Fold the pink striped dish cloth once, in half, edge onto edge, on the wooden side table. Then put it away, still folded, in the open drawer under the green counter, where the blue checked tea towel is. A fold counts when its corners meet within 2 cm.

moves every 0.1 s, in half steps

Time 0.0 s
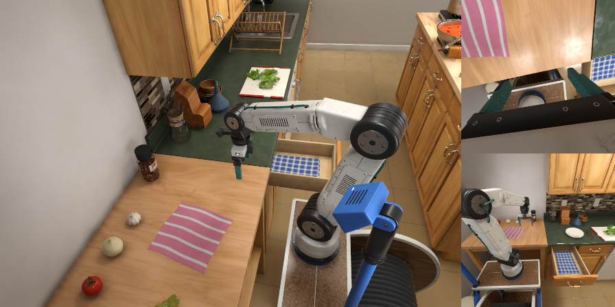C542 R496701460500600500526500597110

R500500500500500500460
R496502495500506500460
R492506487500514500460
R488512479500522500500
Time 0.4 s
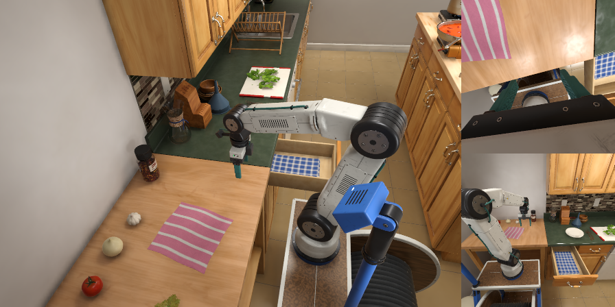C542 R495702458500600500533500594070

R480518472500528500460
R478520468500534500460
R477520467499536502460
R477518467499536502466
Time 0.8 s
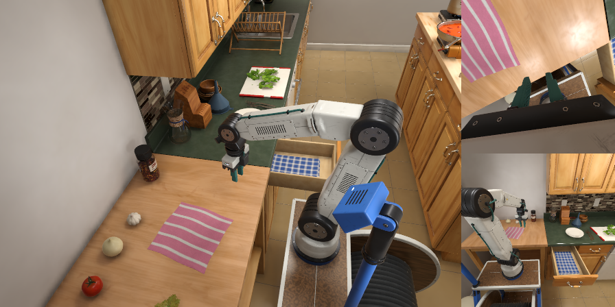C542 R490707451500600500556500583019

R477518467500536500500
R478520465500536500500
R478520465499536502500
R477520467499536502500
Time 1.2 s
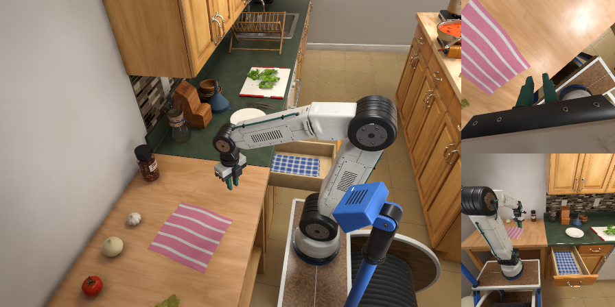C542 R485711443500600500577500564019

R477518467500536500500
R478518468500534500500
R480518469499532502500
R482516473499528502500
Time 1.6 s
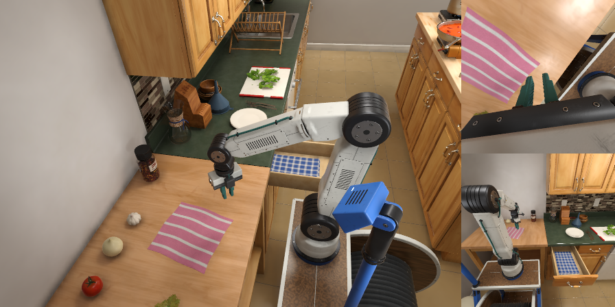C542 R480715436500600501591500542019

R486510481500520500500
R492506490498512499500
hold
R500500500499500502500
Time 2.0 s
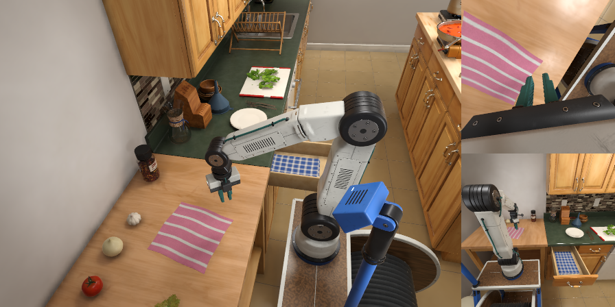C542 R479716434501600500594500534019

hold
hold
R501512498
R501530498
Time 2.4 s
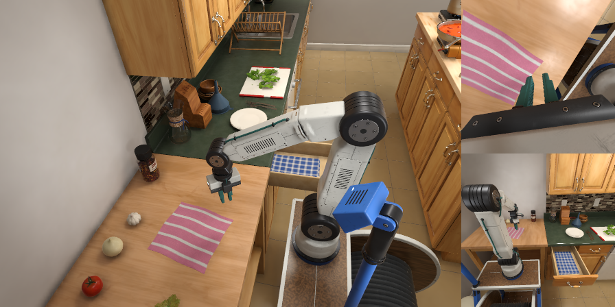C542 R479718434500600500594500535019

R502552497
R505570496
R505576496
R502572497502502501500
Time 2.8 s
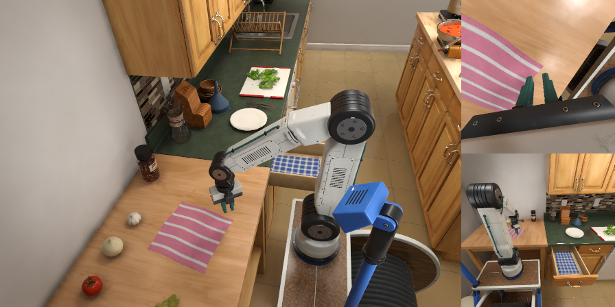C542 R480734433500600500594500534019

R501564498
R501556498
R501544498
R500536500
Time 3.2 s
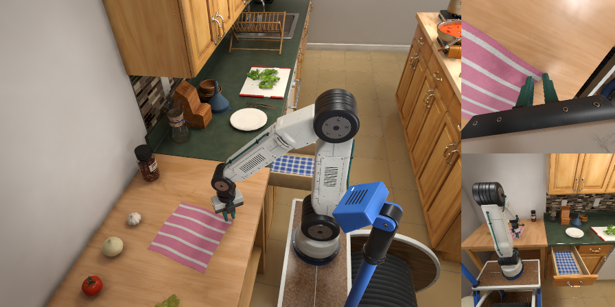C542 R480745433500600500594500534019

R502524501
hold
hold
hold
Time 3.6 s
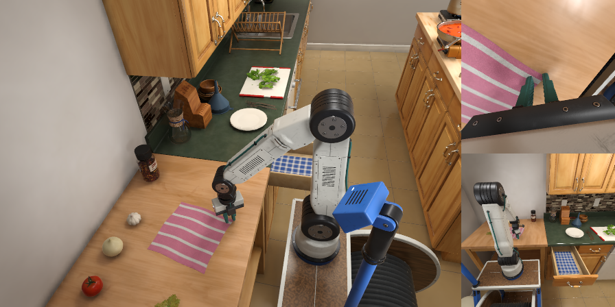C542 R480747433500600500594500534019

R500502500
R500504500
R500506500
R500506500
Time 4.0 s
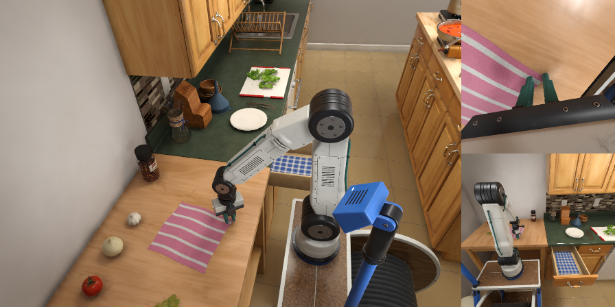C542 R480749433500600500594500534019

R500506500
R500506500
hold
hold
R500506500
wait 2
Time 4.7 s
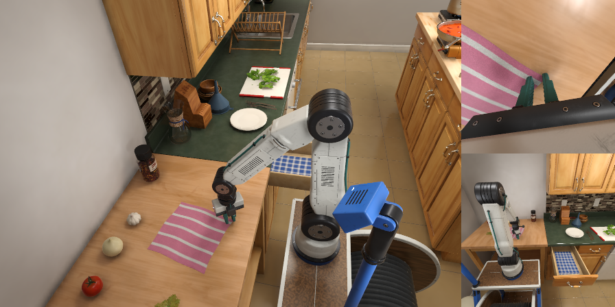C542 R480749433500600500594500534018

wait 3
R498506499500500500493
R498506499500500500491
R497506498500500500491
R495506497
R494506498500500500492
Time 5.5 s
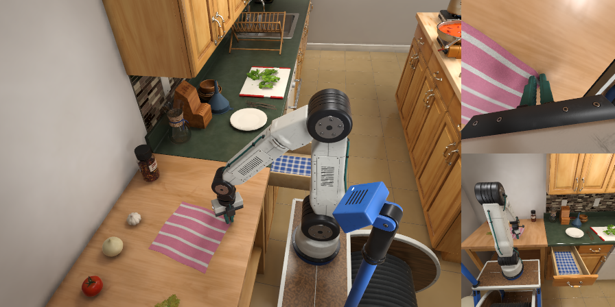C542 R479749433500600500594500534009

R494506498
R494506498500500500495
hold
hold
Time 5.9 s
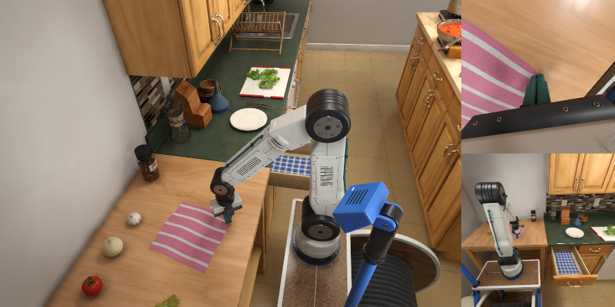C542 R478749433500600500594500534002

R498504499
R498502499
R498498499500498500500
R492486504498494499500
R483472508498488499500
R473470508500482500500
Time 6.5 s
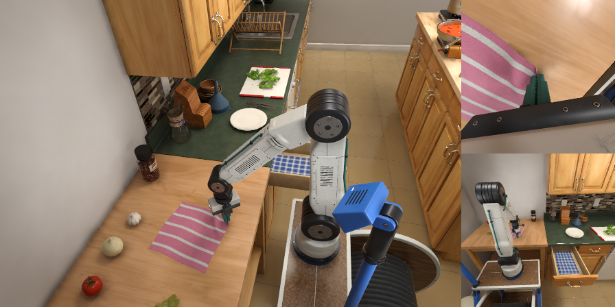C542 R476746433500600500592500539002

R468476507500480500500
R479488505500488500500
R494496501500496500500
hold
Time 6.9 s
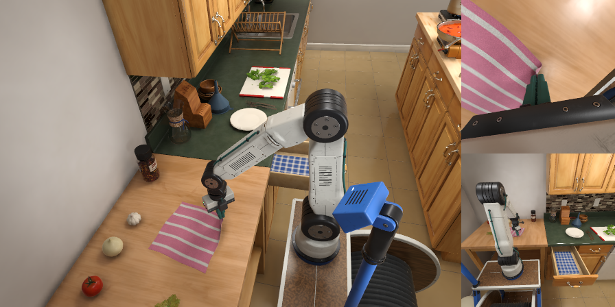C542 R472742434500600500588500547002

R500500500
R497500501500498500500
R482492502500490500500
R463482501500480500500
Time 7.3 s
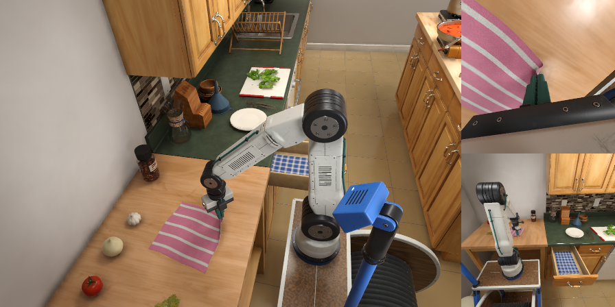C542 R470742434500600500586500550002

R452480496500472500500
R447480488502466501500
R443482477502464501500
R442484468500464500500
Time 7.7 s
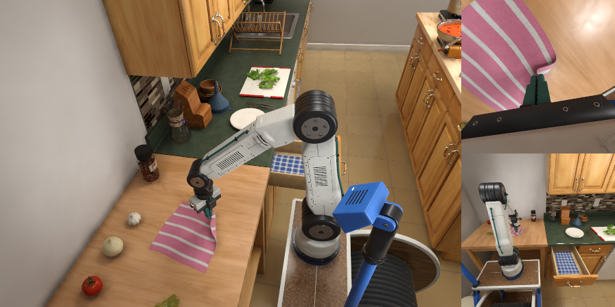C542 R458737432500600501572500570002

R446488458498462499500
R452490453500462500500
R458494444499462502500
R467498438499462502500
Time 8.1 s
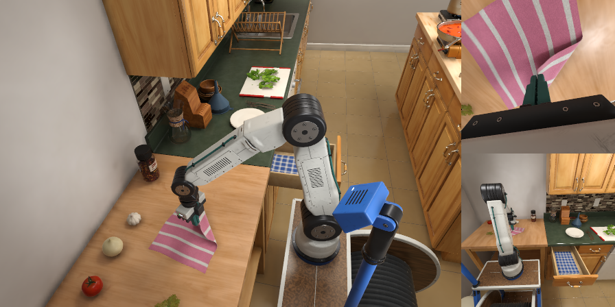C542 R447735421500600500548500588002

R475500434500462500500
R484504431500462500500
R494508431498462499500
R500510432498464499500
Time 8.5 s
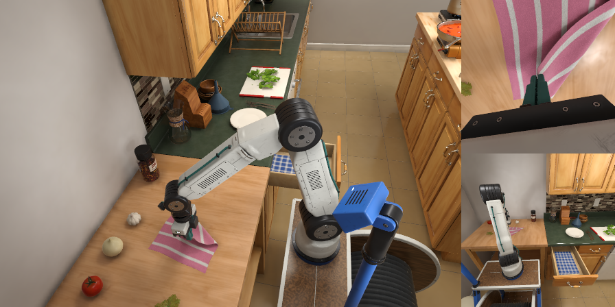C542 R444736406500600501521499598002

R508512435500466500500
R516514441499466502500
R524516448497468501500
R526518455498470499500
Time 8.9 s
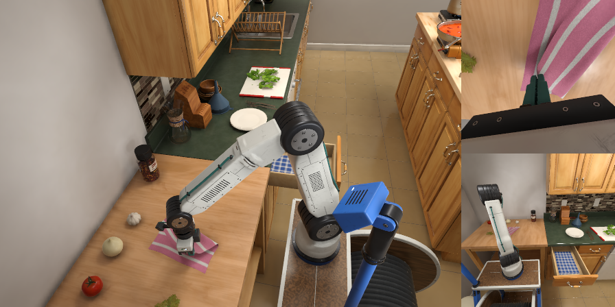C542 R447739392500600500495500600002

R527518460500474500500
R528518466500476500500
R528518473500478500500
R528520478498480499500
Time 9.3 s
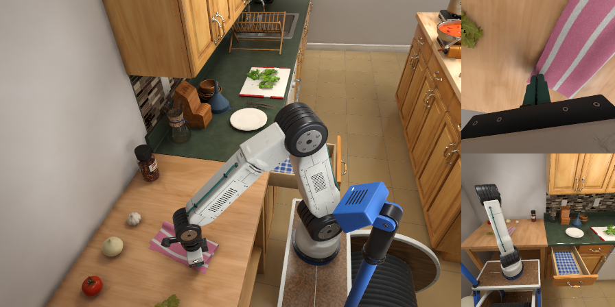C542 R454744385500600501476499597002

R524520483498482499500
R520520489500486500526
R511512495500492500500
hold
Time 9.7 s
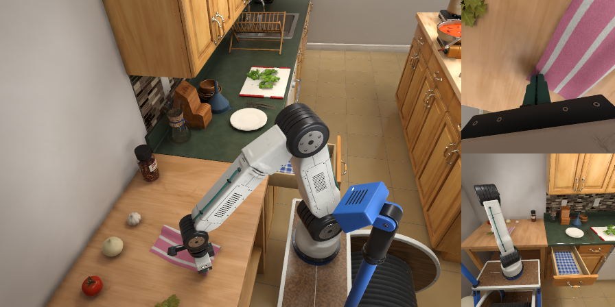C542 R458747382500600500466500594002

hold
R500500500
hold
R501500498
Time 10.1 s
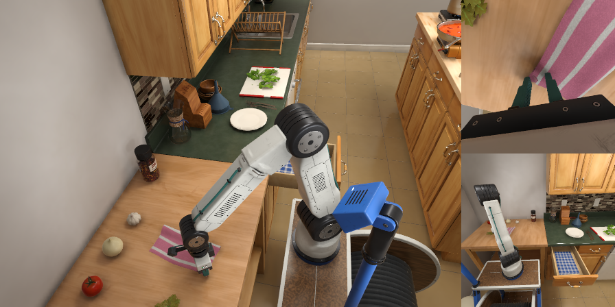C542 R458748382500600500466500594028

R505498489
R508494481
R509496477
R507500476
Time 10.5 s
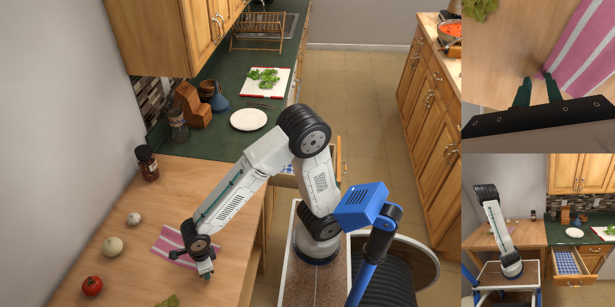C542 R459747378500600500466500594028

R508506478
R506508485
R504508491
R501508496
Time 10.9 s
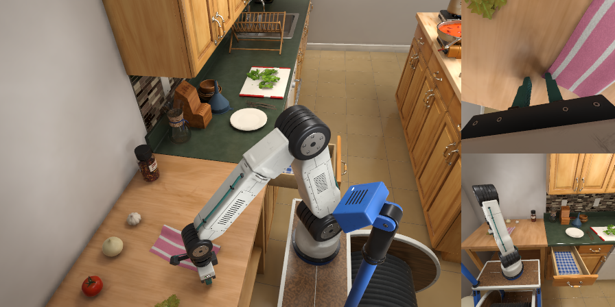C542 R461749375500600500466500594028

R500506500
R500506500
hold
hold
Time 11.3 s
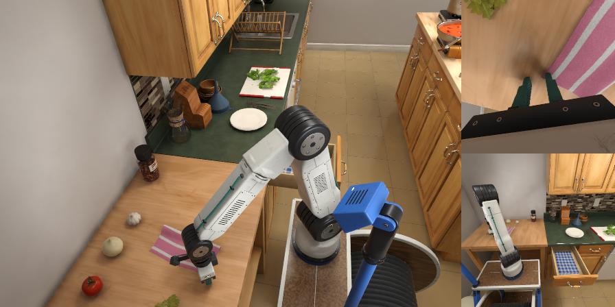C542 R460749375500600501466499594028

R501484503
R498464506500506500506
R498464513499540502500
R496478519500576500500
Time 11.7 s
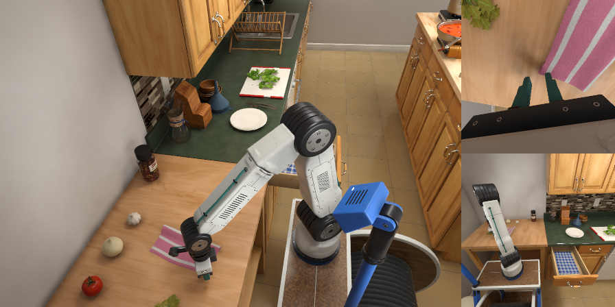C542 R460743377500600500487500599034

R495486525498592499500
R494488530500596500500
R494486530500598500500
R494488530500598500500
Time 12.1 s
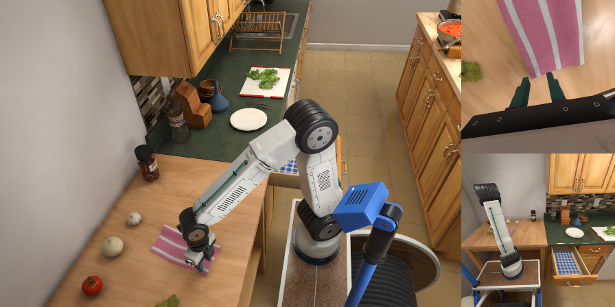C542 R459740383500600500558500582034

R494488530500596500500
R494488530500596500500
R494486530500598500500
R494488530500598500500
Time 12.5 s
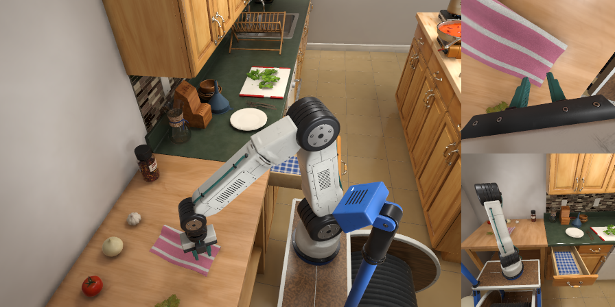C542 R457737390500600499598500520034

R493488527500592500500
R495490525500584500500
R496492519500566500500
R498494513502544501500
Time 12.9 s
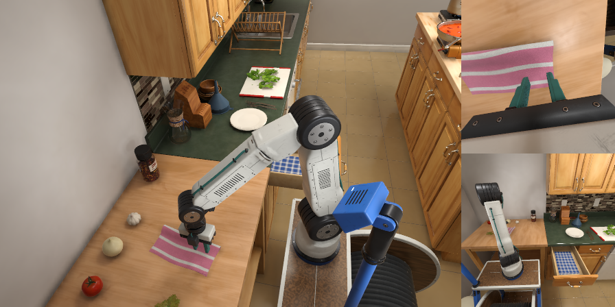C542 R456735395500600499593500463034

R498496506502522501500
hold
R500500500
hold
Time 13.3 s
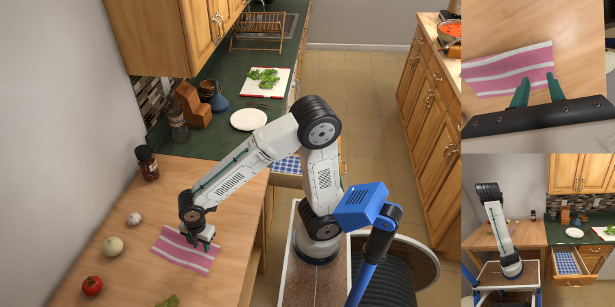C542 R456735396499600500591500458034

R501502498
R506516495501502498500
R512530489
R514540487
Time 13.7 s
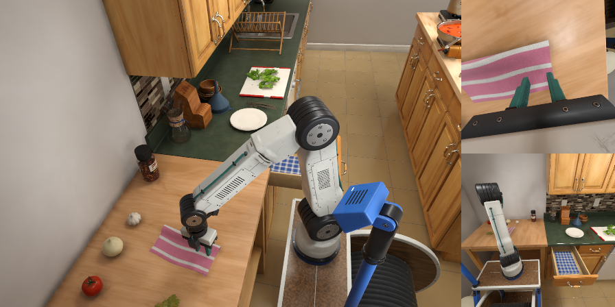C542 R458739394500600500590500457034

R513544492
R508540496
R504532498
R501518498
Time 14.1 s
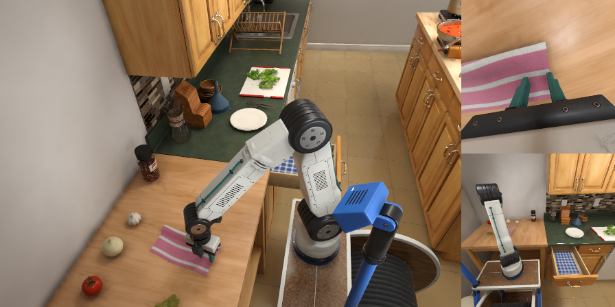C542 R459748393500600500590500457034

hold
hold
hold
R500502500
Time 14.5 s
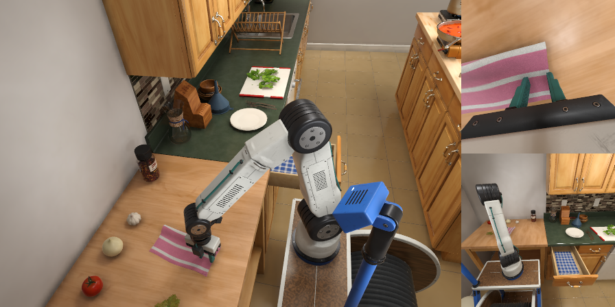C542 R459748393500600500590500457034

R500506500
R500510500
R500510500
R500510500
R500512500
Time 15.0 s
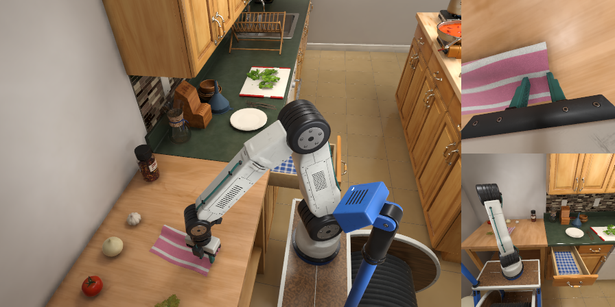C542 R459749393500600500590500457034

R500512500500502500500
hold
hold
R499512502500500500492
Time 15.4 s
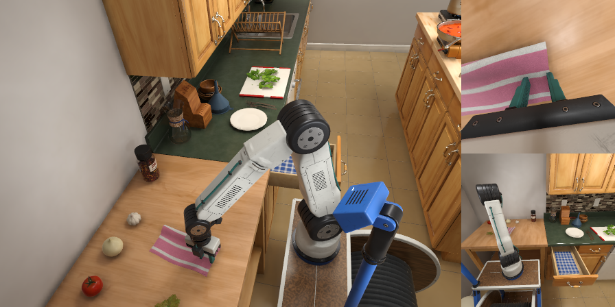C542 R459749393501600500590499457034

R496512502500500500490
R495512504502500501490
R495512504
R496512502500500500490
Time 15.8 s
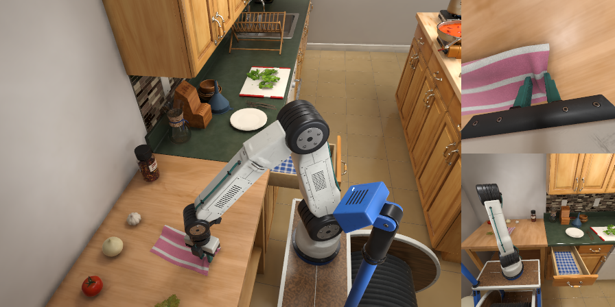C542 R458749393501600500590499457024

R495512504500500500490
R495512504502500501490
R495512504502500501492
R495512504500500500493
